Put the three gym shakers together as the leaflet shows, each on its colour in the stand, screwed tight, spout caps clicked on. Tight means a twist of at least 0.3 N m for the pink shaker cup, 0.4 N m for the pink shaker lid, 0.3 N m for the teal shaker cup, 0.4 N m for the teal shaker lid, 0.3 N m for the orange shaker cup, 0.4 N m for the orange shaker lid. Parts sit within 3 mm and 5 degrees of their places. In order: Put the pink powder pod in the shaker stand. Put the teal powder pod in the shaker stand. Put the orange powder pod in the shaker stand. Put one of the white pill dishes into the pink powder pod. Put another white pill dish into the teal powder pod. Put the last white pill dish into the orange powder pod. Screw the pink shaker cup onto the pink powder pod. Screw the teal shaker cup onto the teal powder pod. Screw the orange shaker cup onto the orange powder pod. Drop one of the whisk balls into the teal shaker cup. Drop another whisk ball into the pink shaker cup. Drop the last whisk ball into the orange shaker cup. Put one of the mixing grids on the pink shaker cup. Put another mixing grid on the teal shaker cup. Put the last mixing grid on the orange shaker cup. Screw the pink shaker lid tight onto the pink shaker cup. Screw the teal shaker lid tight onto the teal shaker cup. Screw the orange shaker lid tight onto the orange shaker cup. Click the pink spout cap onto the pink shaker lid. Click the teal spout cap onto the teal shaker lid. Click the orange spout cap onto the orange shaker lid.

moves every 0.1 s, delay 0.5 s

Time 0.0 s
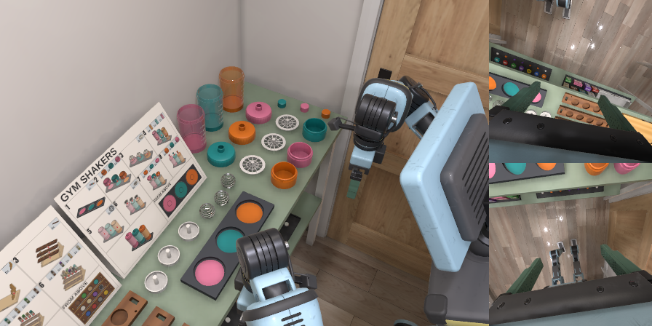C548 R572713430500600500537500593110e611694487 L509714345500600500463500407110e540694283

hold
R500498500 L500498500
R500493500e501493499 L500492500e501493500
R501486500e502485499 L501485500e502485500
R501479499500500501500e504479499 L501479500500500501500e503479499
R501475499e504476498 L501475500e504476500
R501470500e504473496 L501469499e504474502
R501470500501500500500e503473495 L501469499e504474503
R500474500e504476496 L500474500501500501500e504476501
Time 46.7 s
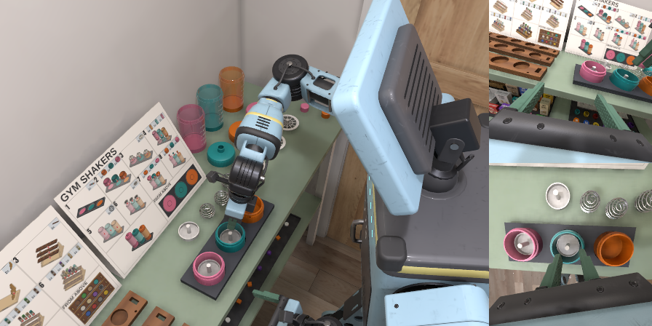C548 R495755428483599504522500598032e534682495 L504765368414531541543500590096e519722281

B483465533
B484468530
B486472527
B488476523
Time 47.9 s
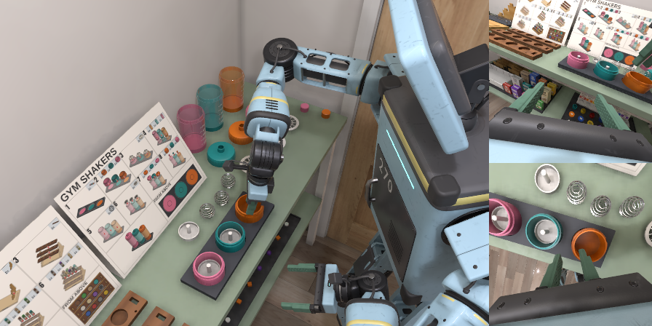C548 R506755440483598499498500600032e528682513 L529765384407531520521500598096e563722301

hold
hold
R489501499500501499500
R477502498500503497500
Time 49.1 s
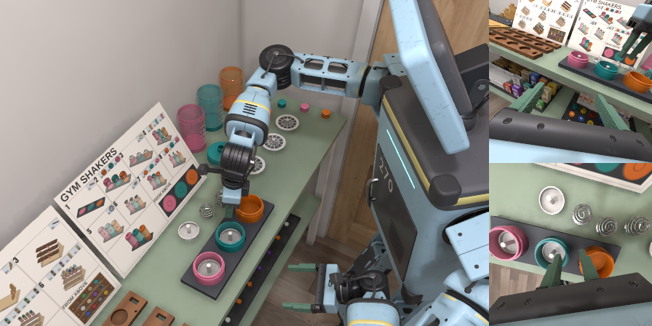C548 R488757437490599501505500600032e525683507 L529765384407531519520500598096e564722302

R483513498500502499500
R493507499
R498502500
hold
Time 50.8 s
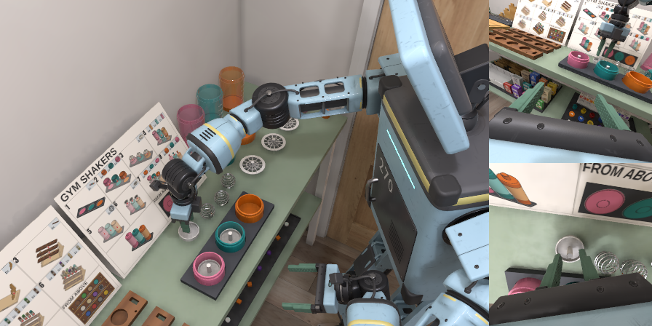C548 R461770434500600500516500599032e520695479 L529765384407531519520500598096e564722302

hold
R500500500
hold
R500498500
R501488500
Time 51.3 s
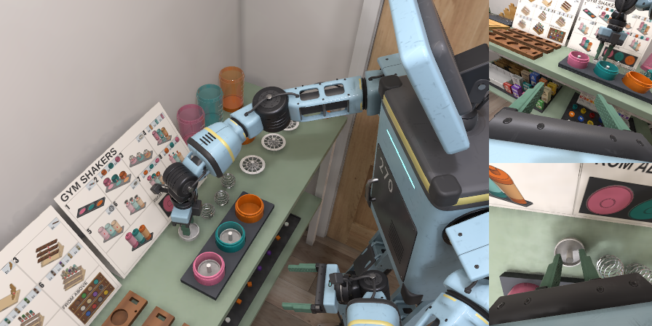C548 R461773434500600500515500599032e521697478 L529765384407531520520500598096e564722302

R503473501
R508458503
R517450507
R529456511
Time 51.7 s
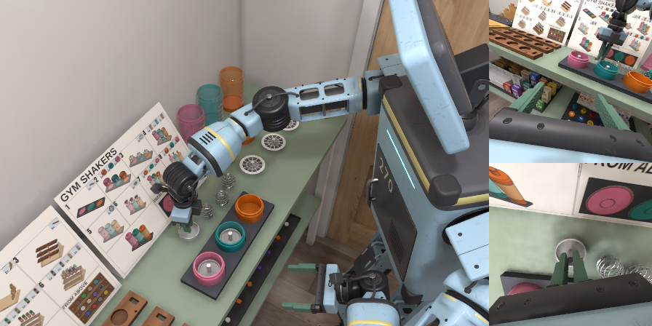C548 R461773434500600500515500599010e521697478 L529765384407531520520500598096e564722302

R540469515e508477544
R550486519e512485546
R557498521
R559511522
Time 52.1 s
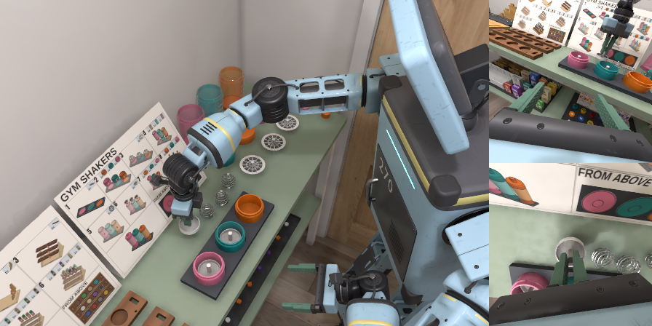C548 R463762434500600500515500599010e520691484 L529765384407531520520500598096e564722302

R557517521
R546517516
R534515511
R519509506
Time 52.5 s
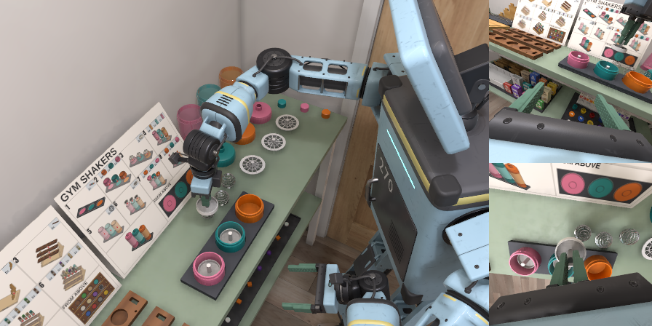C548 R478748440499600500515501599010e523681503 L529765384407531520520500598096e564722302

hold
hold
hold
hold
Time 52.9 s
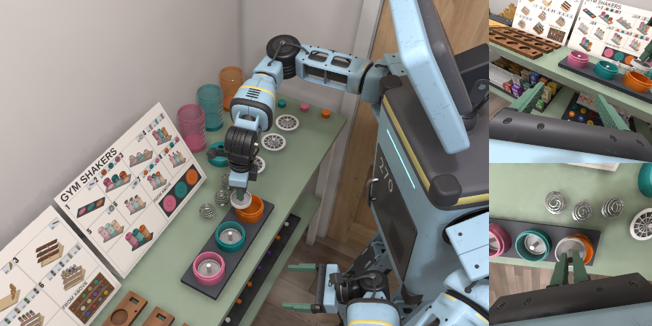C548 R501754449499600500515501599010e531683519 L529765384407531520520500598096e564722302

R500503500
R499507500
R499514500
R500519500
R500523500e498508496
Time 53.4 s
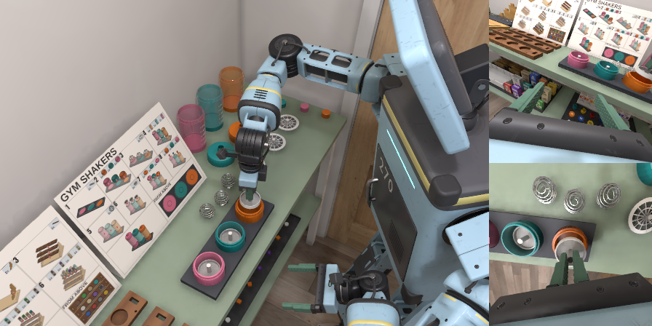C548 R506756451500600500515500599010e532684521 L529765384407531519520500598096e564722302

R500522500
R500517500
R500511500
R500506500
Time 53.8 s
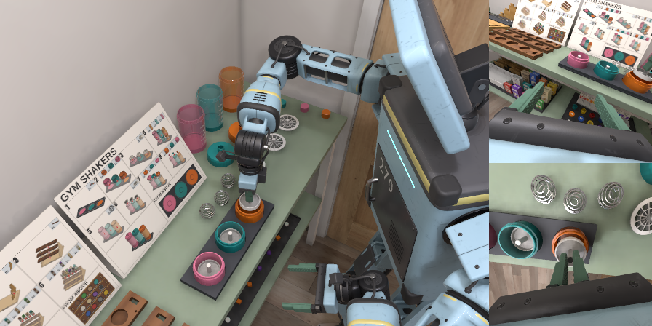C548 R506759451500600500515500599010e532685521 L529765384407531519520500598096e564722302

hold
hold
hold
hold
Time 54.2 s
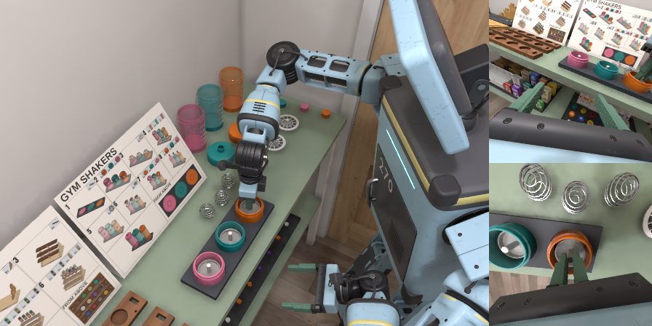C548 R506768451500600500515500599010e531689520 L529765384407531520520500598096e564723302

R500500500500500500525
hold
hold
hold
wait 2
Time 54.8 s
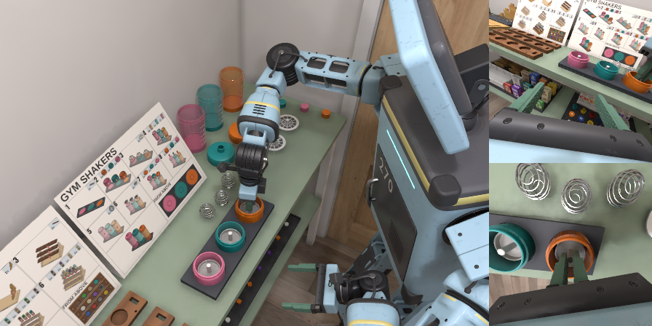C548 R506770451500600500515500599010e531690519 L529765384407531520520500598096e564722302

R500494500 L497500500500501500500
R500483500 L491501501500504501500
R499467500 L485501502500506501500
R500453501 L482501502500508501500
R497447506500502500500 L479501502501509501500
R491450515501505499500 L476502503501510501500
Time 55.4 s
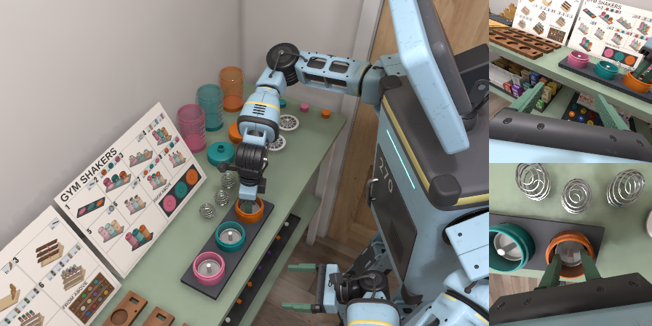C548 R506770451500600500515500599035e531690519 L529765384407531519520500598096e564722302

R483457527501508499500e511478515 L474502504501512502500
R475467539500511500500e515483519 L473501503501512502500
R471477547500513500500 L474501503500512501500
R469485551500515500500 L474501503500512501500e493484499
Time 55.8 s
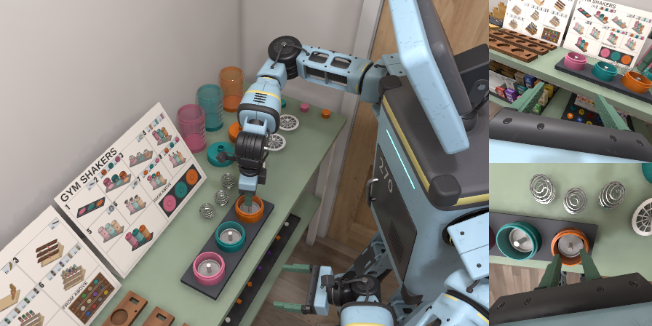C548 R506756451500600499516501599035e532684522 L523765384408530527528500596096e563718299

R467492553500516500500 L473501502501511502500e494487500
R466496555500516500500 L473501503501511502500
R467500555501516500500 L476502503501511501500
R467501555501516500500 L479501502501510501500
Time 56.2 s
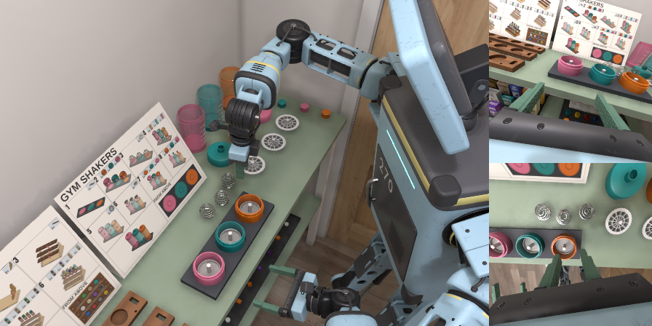C548 R499738462500600500527500596035e537675528 L512766385413527542544500590096e561711296

R466503554500516500500 L483501502501508501500
R466504554500516500500 L486501502501506500500
R468505552501515501500 L490501501500504500500
R469506549501514501500 L495500500
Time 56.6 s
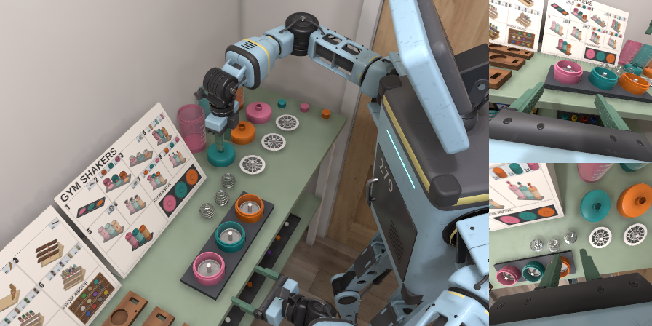C548 R485733484500600499548500588035e543674535 L501767387421524556558500581096e559706296

R474507542501512500500
R481508530501509500500
R488507518501505501500 L500500499
R494504507501502501500
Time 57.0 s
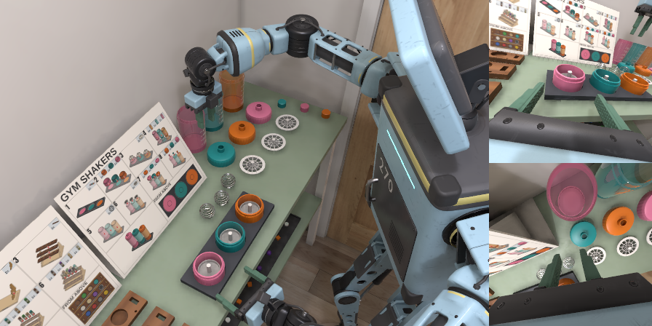C548 R470734508501600499567500574035e542676534 L493767388429523566568500573096e558706297

R498501501
L500500500
hold
hold
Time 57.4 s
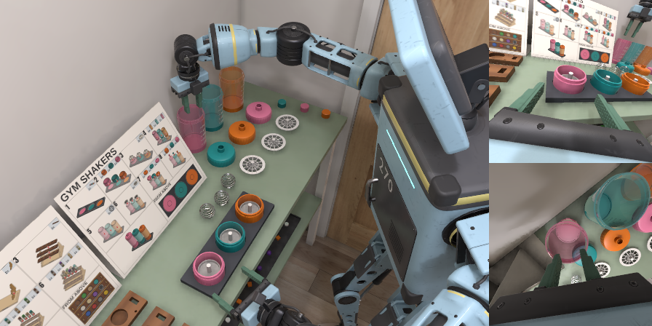C548 R460737526501600499580500560035e536678527 L492767388430523567569500572096e558706298

R500500500500500500540
R500500500500500500540
R500500500500500500540
R500500500500500500540
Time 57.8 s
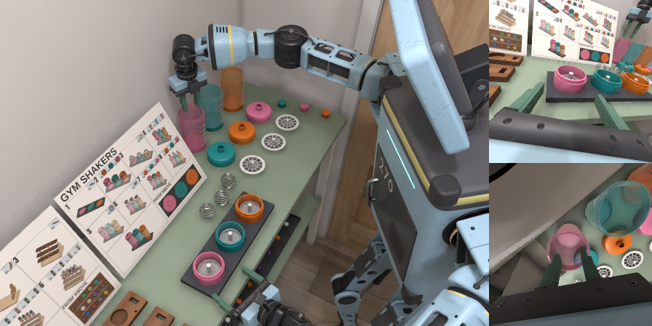C548 R458738527500600500581500559035e535679526 L492767388429523567569500572096e558706297

R500500500500500500539
hold
hold
hold
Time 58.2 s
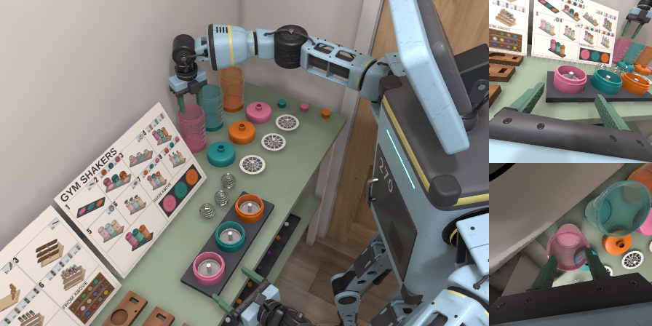C548 R458738527500600500581500559060e535679526 L492767388429523567569500572096e558706297

R499501499 L497501502
R498502497 L492502507
R498507496 L487504513
R498516497 L482506517500501500500e487505520
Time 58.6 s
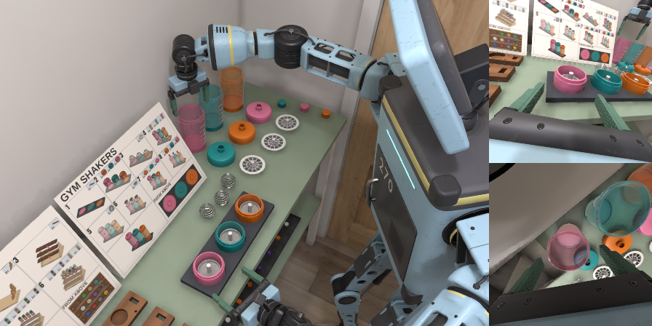C548 R458738527500600500581500559106e535679526 L492767388429523567569500572096e558706297

R499525499 L480507519e486506522
R500528501 L479506519e487507523
R501524501 L481506518e489507522
R500510500 L484503514e491505518
L490503509e494504512
